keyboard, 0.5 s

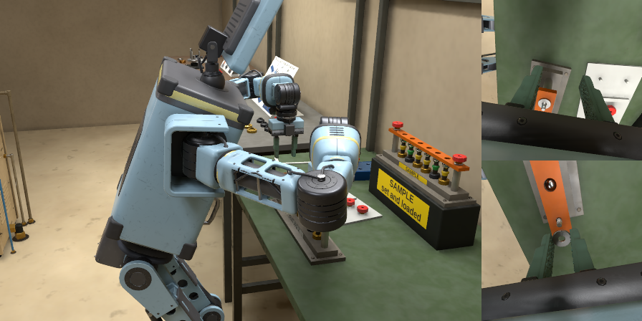R 231 571 1162, 0 100 0, 97 0 22, 23. L 150 574 1574, 0 100 0, 97 0 23, 50. Base. Camera 731, 0 36 93, 100 0 0

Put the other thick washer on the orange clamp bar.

R> a2 f20 w8 k1 x23
